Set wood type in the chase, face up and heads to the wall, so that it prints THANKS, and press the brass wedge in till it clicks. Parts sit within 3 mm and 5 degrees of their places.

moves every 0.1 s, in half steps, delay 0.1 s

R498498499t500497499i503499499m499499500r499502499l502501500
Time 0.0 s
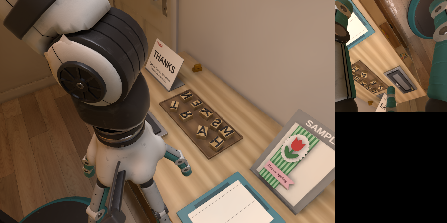C546 R485592293500600500441500581158t500410647i585472647m553573647r447573647l415472647e418453309

Rt500483490i511496494m497496501r493510494l505502501
Rt500480488i513496493m491488504r492511493l514505504
Rt500480487i512496493m491488504r492511493l514505504
Rt500484488i511497493m491488504r493509493l514505504
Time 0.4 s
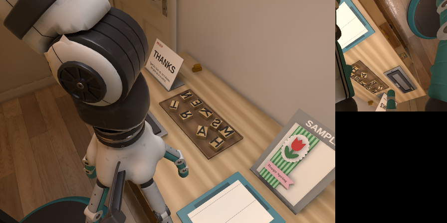C546 R485592293500600500441500581158t500394637i595469642m548566649r441581642l423475649e418454309

Ri510497493m491488503r494508493l514504503
Rt500495495i509497493m491488502r495507494l514504502
Ri508497493m491488501r495506493l515504501
Rt500500499i506498494m491488500r496506494l514505500
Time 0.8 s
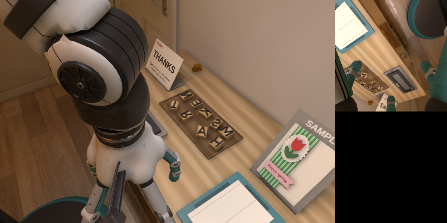C546 R485592293500600500441500581158t500382628i606465634m537552652r434590634l439480652e418453309

Rm491488500l514505500
Rm492489499l513504499
Rm494491499l510503499
Rm496494498l507502498
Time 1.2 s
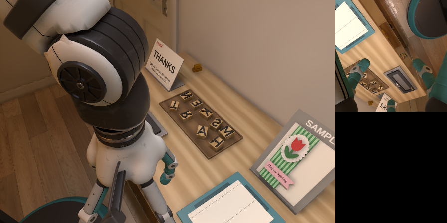C546 R485592293500600500441500581158t500382627i610464631m528538652r431595629l455485652e418453309

Rm497496498l505502498
Rm497497498l504501498
Rm497496498l504501498
R497498501m498496498l504501498
Rm498496498l504501498
Rm498497498l504501498
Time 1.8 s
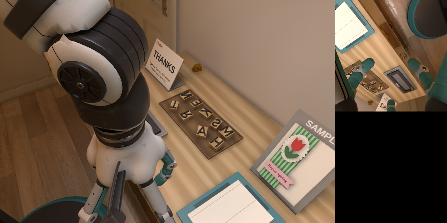C546 R485592293500600500441500581158t500382627i610464631m522530649r431595629l464488649e418453309

hold
hold
R499506517500506500500
R501514536500514500500
R503526559500524500500
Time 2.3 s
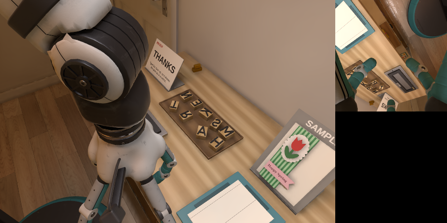C546 R485593296500600500443500582158t500382627i610464631m521528647r431595629l467489647e419454310

R506534578500532500500
R508540592500540500500
R507542598501546498500
R508544601501552498500
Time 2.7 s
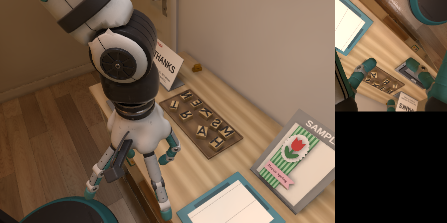C546 R487600313499600499466500594158t500382627i610464631m521528647r431595629l467489647e424456316

R508542601500554500500
R509540599502556501500
R509540599503558499500
R510542597501560498500
